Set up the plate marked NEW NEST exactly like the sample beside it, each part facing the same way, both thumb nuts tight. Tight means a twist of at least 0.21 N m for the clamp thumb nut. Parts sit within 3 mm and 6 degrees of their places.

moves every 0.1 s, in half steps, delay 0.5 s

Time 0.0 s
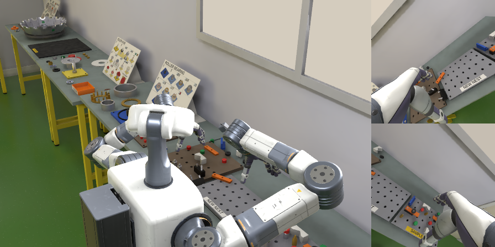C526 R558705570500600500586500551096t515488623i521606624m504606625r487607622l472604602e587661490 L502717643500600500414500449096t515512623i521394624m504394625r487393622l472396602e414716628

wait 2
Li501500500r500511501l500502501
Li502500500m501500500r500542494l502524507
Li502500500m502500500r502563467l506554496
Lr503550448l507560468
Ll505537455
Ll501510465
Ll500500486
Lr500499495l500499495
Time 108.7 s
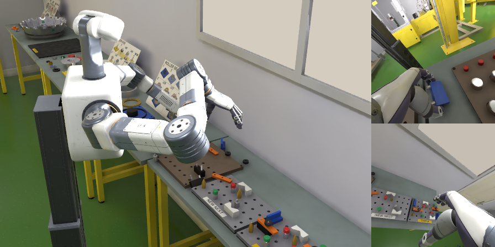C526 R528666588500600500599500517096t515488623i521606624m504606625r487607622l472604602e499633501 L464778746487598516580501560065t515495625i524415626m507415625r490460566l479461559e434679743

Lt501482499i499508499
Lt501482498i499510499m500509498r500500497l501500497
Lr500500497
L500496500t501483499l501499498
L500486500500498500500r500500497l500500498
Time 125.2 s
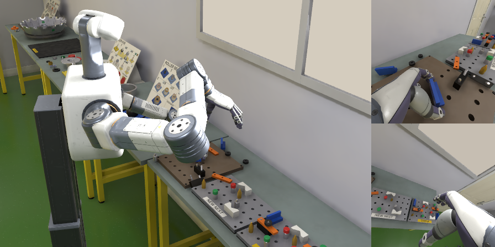C526 R528666588500600500599500517096t515488623i521606624m504606625r487607622l472604602e499633501 L507773713502581441400500497075t515498625i523408625m506408625r490459565l479461559e408703731

L500490500504492500500e489530462
L498484498510478500500e466512477
L496480496516460502500e444502481
L494478494522446504500e435506471
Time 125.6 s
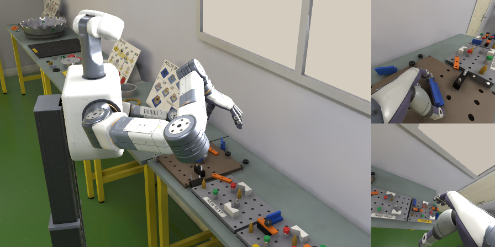C526 R528666588500600500599500517096t515488623i521606624m504606625r487607622l472604602e499633501 L507773713502581441400500496075t515498625i523408625m506408625r490460566l479461559e406715721

L496476492524438504500e447524447
L498476492526436507500e468546413
L500478492526434511500e494562384
L500476496526432515500t500492500i500509500m500508500
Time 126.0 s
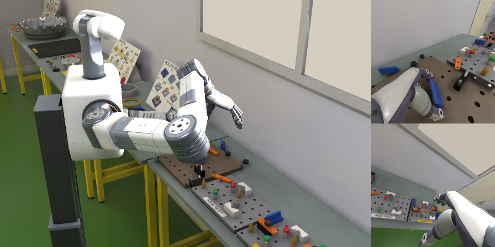C526 R528666588500600500599500517096t515488623i521606624m504606625r487607622l472604602e499633501 L507771713507583445401500487083t515502625i524404625m507404625r490460566l479461559e401718715

L502476496524428518500t500489500i500512500m500512500
L502478494522428520500t500489500i500512500m500512500e564542403
L504478492520430524500t500490500i500512500m500512500e573524453
L504478496517430526500t500490500i500512500m500512500e584514488
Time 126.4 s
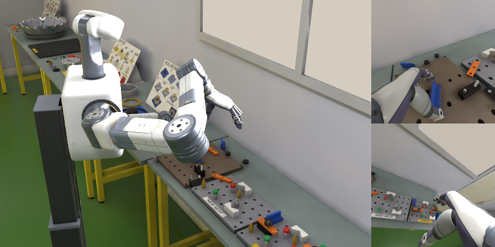C526 R527666588500600500599500517096t515488623i521606624m504606625r487607622l472604602e499633501 L507767712522591464413501450083t515502625i524404625m506404625r490460566l479461559e393725700

L506478498513430528500t500490500i500512500m500512500e600508500
L506482498509432528500t500491500i500505500m500505500e606500508
L506490498507442526500t500491500i500505500m500505500e596494510
L504500498504456520500t500498499i499503499m500503499e574494501
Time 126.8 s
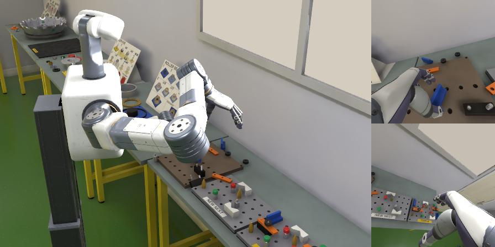C526 R528666588500600500599500517096t515488623i521606624m504606625r487607622l472604602e499633501 L507762712523597489445503416059t515491625i524417625m506417625r490460566l479461559e403734682

L502512498502476512500t500499500i500502500m500502500
L500516500500490506500t500496499i500502499m500502499
Lt501488498i499505499m500505499r500500498l500499498
L500506500t500499500i499500500m500501500r500500501l501500500
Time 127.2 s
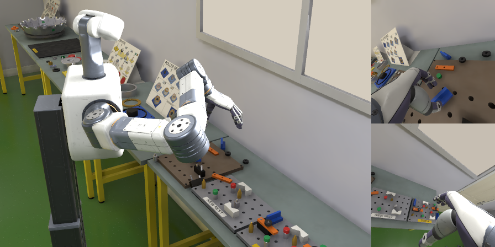C526 R528666588500600500599500517096t515488623i521606624m504606625r487607622l472604602e499633501 L507758713508600504486505401036t515479625i524429625m506429625r490460566l479461559e421734682

L500502500t500495499i500502500m500503500r500500499l500500499
Lt500504501i501498501m500498501r500500501l500500501
Lt500503501l500500501
hold
